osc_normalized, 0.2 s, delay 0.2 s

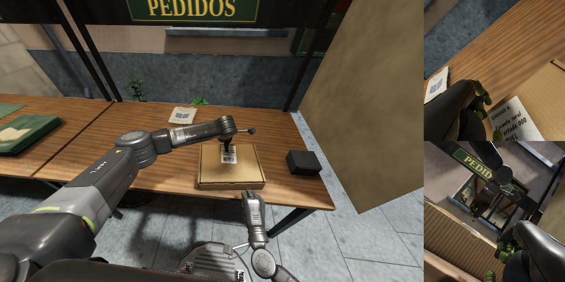R 337 -95 879, 81 11 -58, 57 6 82, 7, tips 16 17 107, 20 35 72, 6 43 74, -10 40 66, -21 39 60. L 567 -11 920, -8 -1 -100, -100 -5 8, 28, tips 16 -17 106, 16 -77 107, 6 -44 74, -10 -40 66, -22 -39 59. Base. Camera 73 8 1462, 69 8 -72, 11 -99 0

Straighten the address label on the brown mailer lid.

[0.000, 0.000, 0.000, 0.000, 0.000, 0.000, 0.85, 0.000, 0.000, 0.000, 0.000, 0.000, 0.000, 0.000, 0.000, 0.000, 0.000, 0.000, 0.000, 0.000, 0.000, 0.000, 0.002, 0.003, -0.047, 0.000, 0.000, 0.000, 0.42, 0.000, 0.000, 0.000, 0.000, 0.000, 0.000, 0.000, 0.000, 0.000, 0.000, 0.000, 0.000, 0.000, 0.000, 0.000, 0.000, 0.000, 0.000]
